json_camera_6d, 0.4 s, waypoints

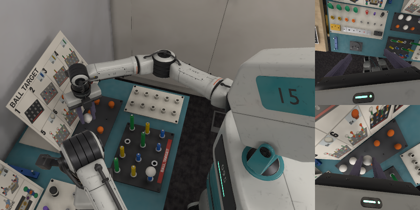R -284 53 1205, -7 60 80, 86 -38 36, 36. L -147 237 730, -6 60 80, -4 -80 60, 128. Camera 1949, 6 -60 -80
{"right": {"position": [-0.284, 0.053, 1.205], "rotation": [-0.513, -0.707, 0.487, 0.856, -0.376, 0.355], "gripper": 0.036}, "left": {"position": [-0.147, 0.237, 0.730], "rotation": [-0.998, -0.004, -0.068, -0.037, -0.800, 0.599], "gripper": 0.128}}

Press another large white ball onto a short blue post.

{"right": {"position": [-0.136, 0.029, 1.148], "rotation": [-0.513, -0.702, 0.494, 0.856, -0.378, 0.352], "gripper": 0.026}, "left": {"position": [-0.147, 0.237, 0.730], "rotation": [-0.998, -0.005, -0.069, -0.037, -0.799, 0.600], "gripper": 0.128}}
